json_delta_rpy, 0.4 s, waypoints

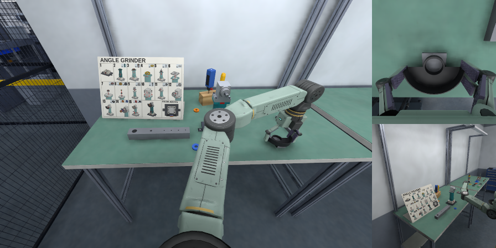R 757 -354 19, 0 0 -100, 18 -98 0, 109. Base. Head 9 39. Camera 241 13 481, 77 12 -63, 15 -99 0

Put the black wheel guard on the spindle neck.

{"arm": {"position": {"x": 0.4, "y": 0.6, "z": 6.1}, "rotation": {"roll": 0.0, "pitch": -0.5, "yaw": -0.2}, "grip": 0.83}, "base": {"forward": -0.2, "left": 0.2, "turn_left": 0.0}}
